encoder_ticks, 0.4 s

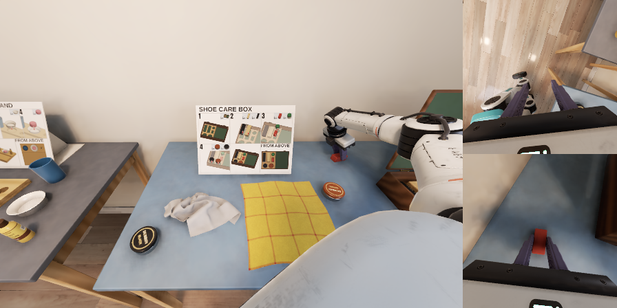R joints 75 75 -96 50 67 -70 93, 351 -810 32, -17 -50 -85, -95 31 0, 33. L joints 139 79 -125 135 -75 93 -42, 302 314 182, 0 0 -100, 100 -9 0, 61. Torso joints 366. Base. Head -32 40. Camera 142 -45 525, 65 -41 -64, -53 -85 0
2897,2897,958,2613,2806,1246,3106,33,3626,2949,622,3579,1195,3108,1569,61,366,0,0,2048,1683,2503

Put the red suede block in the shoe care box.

2906,2905,963,2623,2802,1236,3102,20,3626,2950,622,3579,1195,3108,1569,61,366,0,0,2048,1685,2503
